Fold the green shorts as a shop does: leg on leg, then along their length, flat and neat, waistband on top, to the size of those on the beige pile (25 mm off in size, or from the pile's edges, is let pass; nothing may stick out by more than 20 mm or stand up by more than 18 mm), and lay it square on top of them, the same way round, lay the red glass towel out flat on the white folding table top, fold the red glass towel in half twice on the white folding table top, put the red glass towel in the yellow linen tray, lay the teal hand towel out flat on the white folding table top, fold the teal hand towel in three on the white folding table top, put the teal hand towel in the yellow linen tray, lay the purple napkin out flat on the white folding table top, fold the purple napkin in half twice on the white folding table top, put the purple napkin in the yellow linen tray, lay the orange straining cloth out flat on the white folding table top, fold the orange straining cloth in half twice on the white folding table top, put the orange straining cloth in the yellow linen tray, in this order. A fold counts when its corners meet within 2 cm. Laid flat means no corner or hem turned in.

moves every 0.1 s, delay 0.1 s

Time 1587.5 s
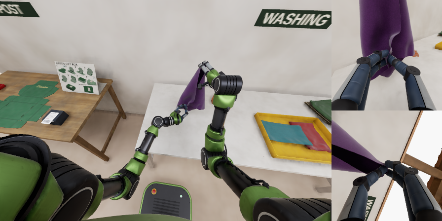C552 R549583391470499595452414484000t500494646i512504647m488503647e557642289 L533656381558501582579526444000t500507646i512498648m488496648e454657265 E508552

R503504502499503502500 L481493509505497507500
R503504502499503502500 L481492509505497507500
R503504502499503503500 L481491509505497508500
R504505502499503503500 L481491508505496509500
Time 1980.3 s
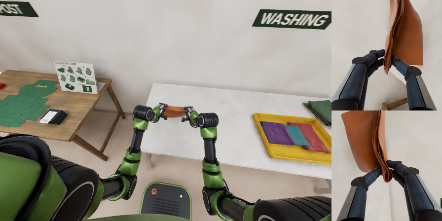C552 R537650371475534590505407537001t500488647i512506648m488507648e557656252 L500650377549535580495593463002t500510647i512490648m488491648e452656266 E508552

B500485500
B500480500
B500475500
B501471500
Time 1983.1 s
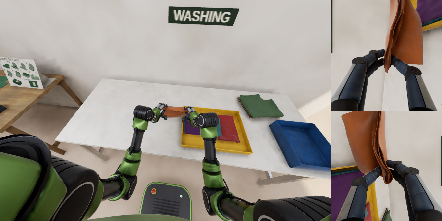C552 R541656370474534590505407537001t500488647i512506648m488507648e561662250 L504656375549535580495593463002t500510647i512490648m488491648e456662264 E508552

B501431500
B501433500
B501435500
B501438500
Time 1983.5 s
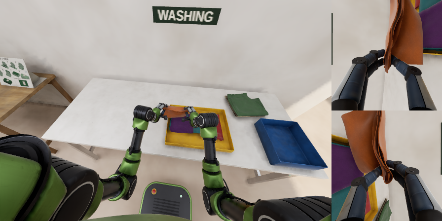C552 R541653371474534590505407537001t500488647i512506648m488507648e562659251 L504653375548535580495593463002t500510647i512490648m488491648e457659264 E508552

B501441500
B500444500
B500446500
B500450500
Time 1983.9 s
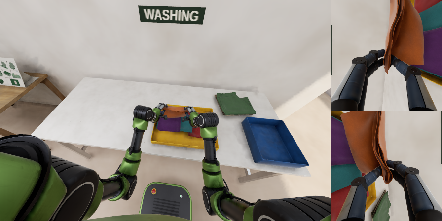C552 R542646369475534590506407537001t500488647i512506648m488507648e562652249 L505646374549535580495593463002t500510647i512490648m488491648e457652263 E508552

B501454500
B501458499
B501461500
B500465500
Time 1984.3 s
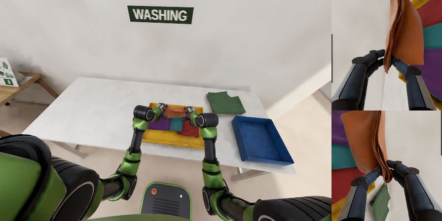C552 R538653369474534590505407537001t500488647i512506648m488507648e558659250 L500653374549535580495593463002t500510647i512490648m488491648e453659263 E508552

B500470500
B500474500
B500479500
B500483500
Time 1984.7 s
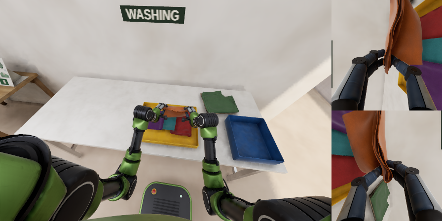C552 R537652368475534591506407537001t500488647i512506648m488507648e555658248 L499652373549535580495593463002t500510647i512490648m488491648e451658262 E508552

B500488500
B500492500
hold
hold
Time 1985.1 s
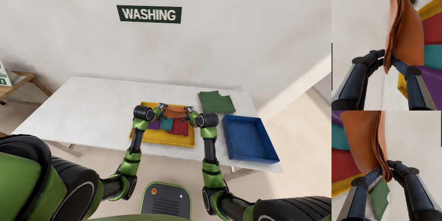C553 R538657365473534590505407537001t500488647i512506648m488507648e559663245 L501657369548535580495593463002t500510647i512490648m488491648e454663258 E508552

hold
hold
hold
hold
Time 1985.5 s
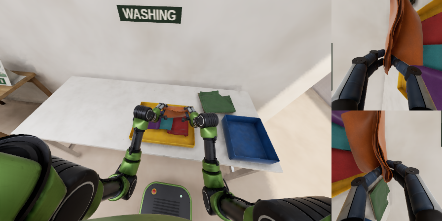C553 R538657365474534590505407537001t500488647i512506648m488507648e560663245 L501657369548535580495593463002t500510647i512490648m488491648e455663258 E508552

hold
hold
hold
hold
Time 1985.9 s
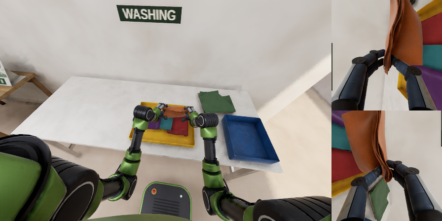C553 R538657365474534590505407537001t500488647i512506648m488507648e559663245 L501657369548535580495593463002t500510647i512490648m488491648e455663258 E508552

hold
hold
hold
hold
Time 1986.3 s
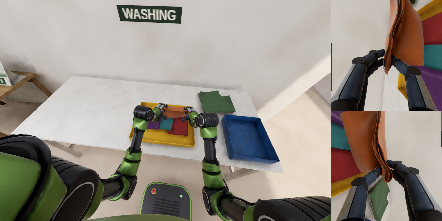C553 R538657365474534590505407537001t500488647i512506648m488507648e560663245 L501657369548535580495593463002t500510647i512490648m488491648e455663258 E508552

hold
hold
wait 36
R501499501 L501499502
R503499504 L503499505
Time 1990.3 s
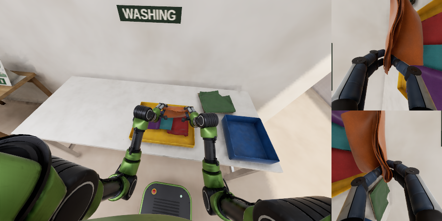C553 R538657365474534590505407537001t500488647i512506648m488507648e560663245 L501657369548535580495593463002t500510647i512490648m488491648e455663258 E508552

R505500509 L505499509
R507500512 L507500512
R507500514 L507500514
R507500515 L508500515
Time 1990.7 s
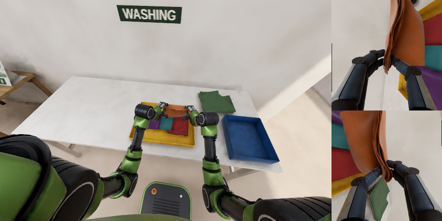C553 R540657368474534590505407537001t500488647i512506648m488507648e560662248 L503657372548535580495593463002t500510647i512490648m488491648e456662261 E508552

R507501514499500500500 L507501515
R507501514 L507502515
R507501514 L507502515
R506502514 L507502515499500500500
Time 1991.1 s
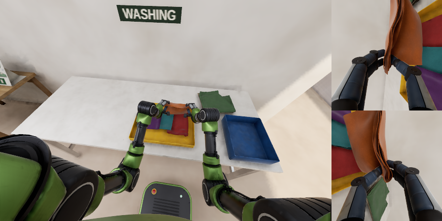C553 R542658373474535590505407538001t500488647i512506648m488507648e560661252 L505657378548535580495593463002t500510647i512490648m488491648e457661266 E508552

R506501514 L507502515
R506502514 L506503515
R506503514 L506503515
R505504514 L505503515
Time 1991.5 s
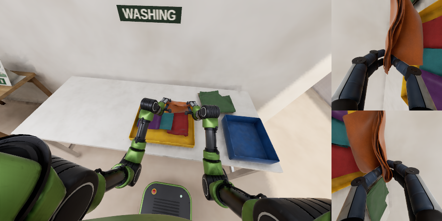C553 R544659378473535590505408538001t500488647i512506648m488507648e560660257 L508658384548536580495592462002t500510647i512490648m488491648e459660271 E508552

R505504514499500500500 L505503515
R504503514 L504504516500499501500
R504503514 L504504516
R503504514 L504503516
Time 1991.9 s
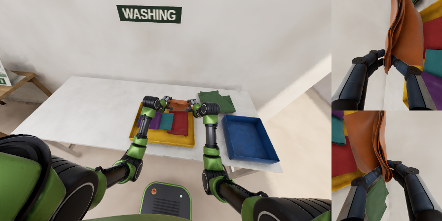C553 R546660384473536589505408538001t500488647i512506648m488507648e561659261 L509660389548536580495592462002t500510647i512490648m488491648e460658275 E508552

R503504515 L503504515500500500500
R503504515 L502504515
R502504515 L502504516
R502504514499500500500 L502504516
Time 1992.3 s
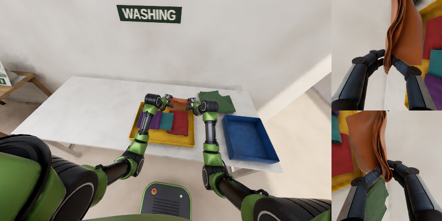C553 R547662389473536589505408539001t500488647i512506648m488507648e561657265 L511662395548536580495592461002t500510647i512490648m488491648e462656279 E508552

R502505513 L502504516499500500500
R502505513 L502505515
R502507513 L502505515
R502507513 L502507514
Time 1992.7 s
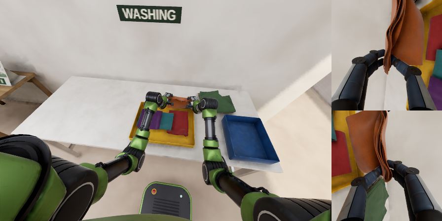C553 R548664394473537589505408540001t500488647i512506648m488507648e562655269 L511664401548537580495592461002t500510647i512490648m488491648e463654284 E508552

R502509512 L502507514
R502510511 L502508513
R501512509499500500500 L501510511499500500500
R501514506 L501512507
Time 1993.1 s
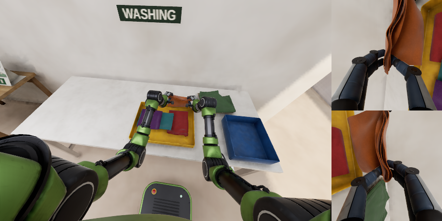C553 R549667399473537589505408540001t500488647i512506648m488507648e562654273 L512666407548537580495592461002t500510647i512490648m488491648e463652288 E508552

R500516501 L500513502
R500516497 L499514498
R499516494 L499513495
R498515492 L498513493
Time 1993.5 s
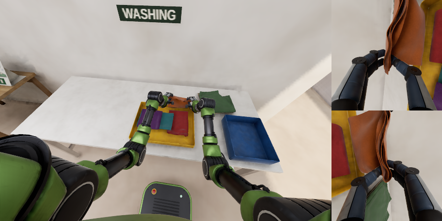C553 R549673400473538589505409540001t500488647i512506648m488507648e562653273 L512671408548538579495591460002t500510647i512490648m488491648e464651289 E508552

R498514490 L498513491
R499513488 L498511489
R499511487 L498509486
R499509486 L498508484
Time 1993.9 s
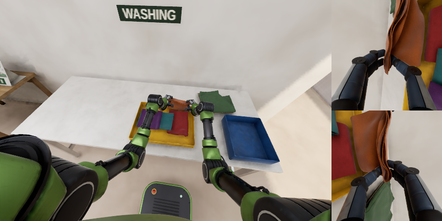C553 R548678398473538589505409540001t500488647i512506648m488507648e562655270 L512676406548538579495591460002t500510647i512490648m488491648e463653286 E508552

R498507485 L498506483
R497507483499500500500 L498506483499500500500
R497505483498500500500 L498505483
R497506483 L498506482498500501500
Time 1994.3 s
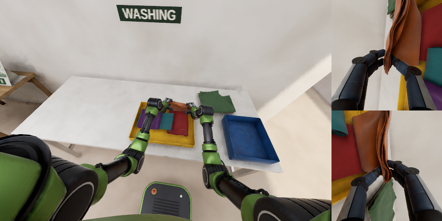C553 R548681393473538589505409540001t500488647i512506648m488507648e561657265 L511679401548538579495591459002t500510647i512490648m488491648e462656281 E508552

R498505484498500500500 L498505482498500501500
R498505484498500500500 L498505483497500500500
R498505485497500501500 L498506483497500500500
R498507485497500501500 L498507483497500500500
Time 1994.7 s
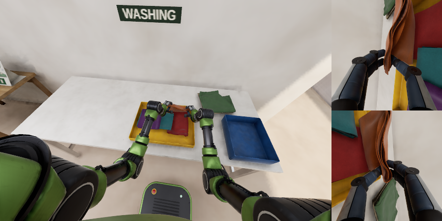C553 R547684387473540588505410543001t500488647i512506648m488507648e561659260 L511681395547540578494590457002t500510647i512490648m488491648e461658277 E508552

R498509485497500501500 L497508484497500500500
R498508486497500500500 L497507485497500500500
R498507489497500500500 L498507487
R499506492 L498506490498500501500
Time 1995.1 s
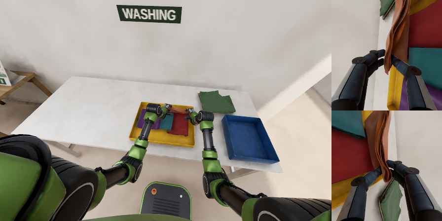C553 R547686383473543586506412546001t500488647i512506648m488507648e561660257 L510684390547543577494588454002t500510647i512490648m488491648e460659273 E508552

L499503494
R500501497
hold
hold
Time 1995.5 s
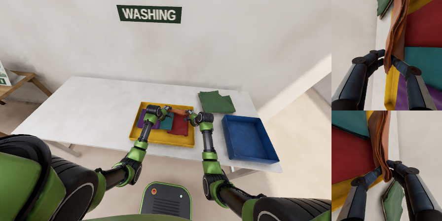C553 R546688381473545585506412548001t500488647i512506648m488507648e561660256 L510686387547545576494587452002t500510647i512490648m488491648e459659271 E508552

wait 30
R500500498499500500500 L500501497
R500502496 L500503495499500500500
R500505494498500500500 L500505492498500500500
R499507492498500501500 L500507490497500500500
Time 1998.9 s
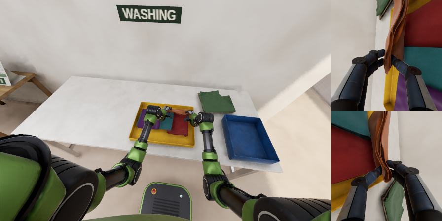C553 R546689380473546585506413549001t500488647i512506648m488507648e561660256 L510686386547546576494587451002t500510647i512490648m488491648e459660271 E508552

R499508491497500501500 L500508489497500500500
R499508490497500501500 L499509488497500500500
R500508490497500500500 L499508488497501500500
R500508489497500500500 L499508488497501500500
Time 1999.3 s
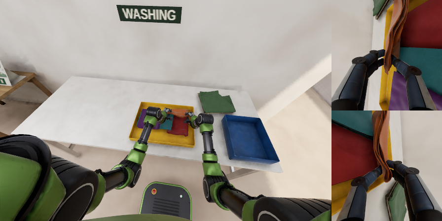C553 R546692377473548583507415552001t500488647i512506648m488507648e561661254 L510689383547548574494585448002t500510647i512490648m488491648e459660269 E508552

R499509489497500500500 L499508489496501501500
R499509490496500501500 L499509489496500501500
R499509490496500501500 L499509489496500501500
R499509490496500501500 L499509489496500500500
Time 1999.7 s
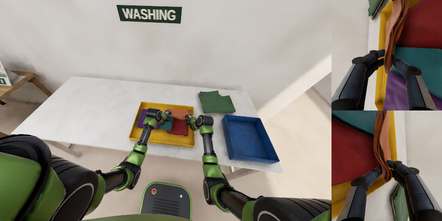C553 R546695374472551581507417555001t500488647i512506648m488507648e561661252 L509693379547552571493583444002t500510647i512490648m488491648e458661267 E508552

R499509489496500500500 L499508490496500500500
R498509490496500500500 L499508490496500500500
R498509490496500500500 L498508490496500501500
R498509490496500501500 L498508489496500501500
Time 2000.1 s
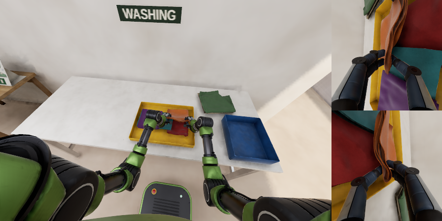C553 R546699370472555579508420559001t500488647i512506648m488507648e561661251 L509696376547555569493580441002t500510647i512490648m488491648e458661266 E508552

R498510490496500501500 L499508489496500501500
R499510490496500501500 L499508489496500500500
R499509490496500500500 L499509489496500500500
R499509489496500500500 L498509489496500500500
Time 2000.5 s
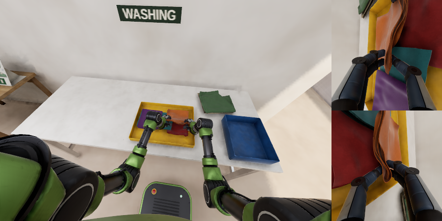C553 R545703367472559576508423563001t500488647i512506648m488506648e561662250 L509699372546559566492577437002t500510647i512490648m488491648e458661264 E508552

R499508489496500500500 L498509489496500501500
R499509489496500501500 L498508489496500501500
R499509490496500501500 L498508489496500501500
R499509490496500501500 L498508489496500500500
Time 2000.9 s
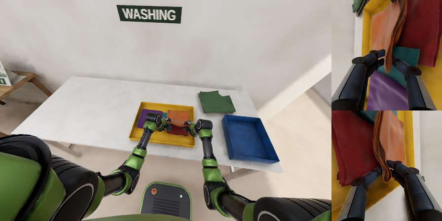C553 R545706364471562573509426567001t500488647i512506648m488506648e561662248 L508703369546563563491574433002t500510647i512490648m488491648e457662263 E508552

R498509489496500500500 L499508489496500500500
R498508489496500500500 L499508490496500501500
R498507490497500500500 L499506491
R499505493 L499505493498500500500
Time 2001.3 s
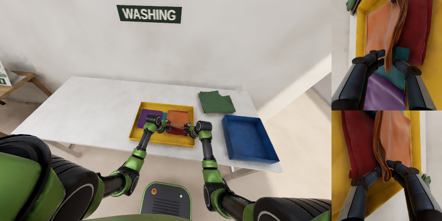C553 R544709360471566570509429570001t500488647i512506648m488506648e561662247 L508706365545566560491570430002t500510647i512490648m488491648e457662262 E508552

R499503495499500500500
hold
hold
hold
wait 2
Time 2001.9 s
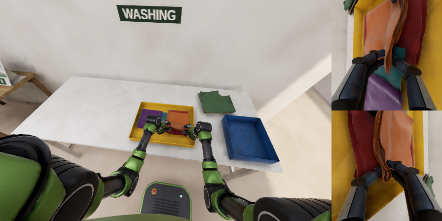C553 R544711359471566569509430571001t500488647i512506648m488506648e561662246 L508707364546567559491570429002t500510647i512490648m488491648e456662261 E508552

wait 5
R500498500t500516493i500489495m500489495 L500498500t500490496i500507497m500506497
R500497502t500510496i500495497m500495497 L500497501t500495497i500504498m500503498
R500495504t500496498i500509499m500508499 L501495504t500507498i500493499m500493499
R500495505t500501498i500503499m500503499 L501495505t500501498i500500499m500499499
R500495504t500492499i500512499m500511499 L501495505t500509499i500491499m500490500
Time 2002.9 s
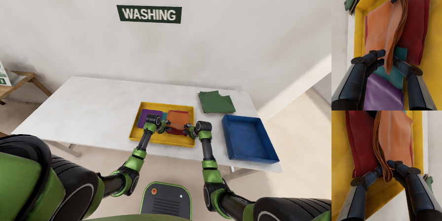C553 R544710360471567569509430571004t500488646i512509647m488509647e561662247 L508706365546566559491570429006t500512646i512489647m488489647e457662262 E508552

R500496503t500488500i500514500m500514500 L500496504t500511500i500489500m500488500
R500497502i500512500m500512500 Lm500489500
Rt500493500 Li500493500
hold
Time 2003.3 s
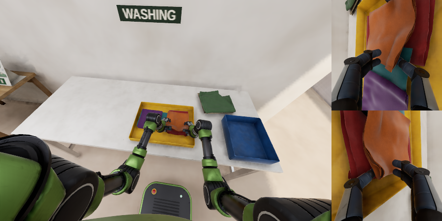C553 R544709361471566569509430571028t500477646i512521647m488522647e561662248 L508705366545567559491569429027t500523646i512479647m488478647e457662263 E508552

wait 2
R500499497i500501500 L500498497
R499498494499500501500t500499500i500502500m500501500 L500498494499500501500t500501500i500498500m500499500
R498498491 L499497490
R498497489499500501500t500498500i500502500m500502500 L498497488t500502500i500498500m500498500
